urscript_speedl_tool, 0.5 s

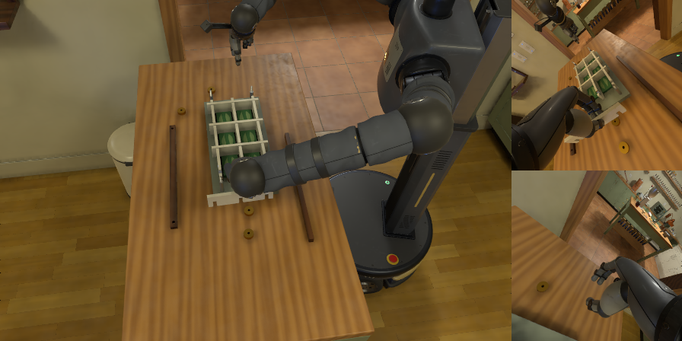R -59 809 1080, 0 100 0, -14 0 99, 34, tips 15 22 124, 24 71 126, 6 71 125, -10 40 66, -21 39 60. L -14 805 562, -1 100 1, 14 1 -99, 2, tips 15 -39 124, 24 -57 125, 6 -56 125, -10 -43 56, -22 -41 51. Base. Camera 930, 0 79 61, 100 0 0

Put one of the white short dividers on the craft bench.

speedl(in_tool([0.000, 0.000, 0.000, 0.00, 0.00, 0.00]), a=5) # right
rq_move(167) # right
set_thumb([0.000, 0.000, 0.000]) # right
set_index([0.000, 0.000, 0.000]) # right
set_middle([0.000, 0.000, 0.000]) # right
set_ring([0.000, 0.000, 0.000]) # right
set_little([0.000, 0.000, 0.000]) # right
speedl(in_tool([-0.033, 0.182, 0.099, 0.00, 0.00, 0.00]), a=5) # left
rq_move(255) # left
set_thumb([0.000, 0.000, 0.000]) # left
set_index([-0.002, 0.002, -0.002]) # left
set_middle([0.000, 0.000, 0.000]) # left
set_ring([0.000, 0.000, 0.000]) # left
set_little([0.000, 0.000, 0.000]) # left
set_base([0.000, 0.000, 0.000])
